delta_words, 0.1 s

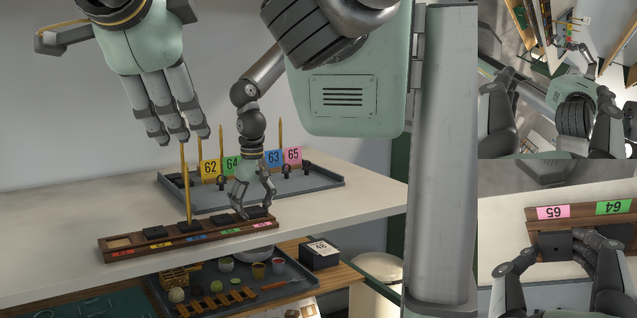R 23 487 1245, 0 100 -1, -92 -1 -39, 48, tips 0 -35 145, 23 31 146, 0 31 146, -23 30 146. L -73 49 559, 17 47 87, -9 -87 49, 126, tips 0 76 145, 23 -74 147, 0 -74 147, -23 -74 147. Base. Camera 527, -1 27 96, 100 3 0

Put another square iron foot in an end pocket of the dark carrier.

R down 2 tipaway 0 open 1t500501500i500501500m500501500r500501500 L right 0i500500500m500500500r500500500
